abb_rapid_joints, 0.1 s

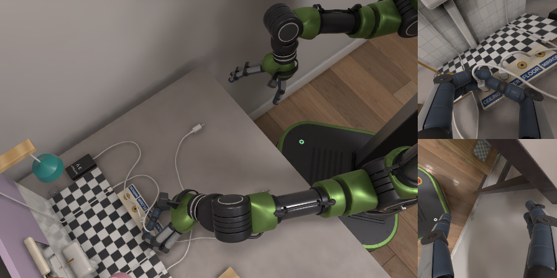R joints -23 -15 118 19 -110 30, 375 -60 737, 43 18 -88, 90 -14 41, 126, tips 0 -75 146, 12 74 147, -12 74 147. L joints 25 -8 111 34 -64 47, 559 402 816, 73 47 -50, 29 -87 -40, 0, tips 0 5 128, 12 -3 129, -12 -16 131. Torso joints 554. Camera 379 499 1684, 9 -37 -92, -98 -20 -2
T_ROB_R: MoveAbsJ [-23.1,-14.8,117.8,18.9,-110.2,29.9], vmax, fine, tool0;
T_ROB_R: g_MoveTo 126.1;
T_ROB_R: Set_thumb [0.0,-74.8,145.6];
T_ROB_R: Set_index [11.5,73.6,146.7];
T_ROB_R: Set_middle [-11.5,73.6,146.7];
T_ROB_L: MoveAbsJ [25.0,-8.4,110.8,33.6,-63.7,46.9], vmax, fine, tool0;
T_ROB_L: g_MoveTo 0.0;
T_ROB_L: Set_thumb [0.0,4.9,128.0];
T_ROB_L: Set_index [11.5,-3.3,128.7];
T_ROB_L: Set_middle [-11.5,-16.3,131.4];
Set_torso [554.2];

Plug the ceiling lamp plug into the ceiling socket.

T_ROB_R: MoveAbsJ [-23.1,-14.8,117.7,18.9,-110.1,29.9], vmax, fine, tool0;
T_ROB_L: MoveAbsJ [25.2,-8.5,110.9,33.7,-63.8,46.7], vmax, fine, tool0;
T_ROB_L: Set_thumb [0.0,2.9,126.9];
T_ROB_L: Set_index [11.5,-2.1,128.0];
T_ROB_L: Set_middle [-11.5,-12.2,129.9];
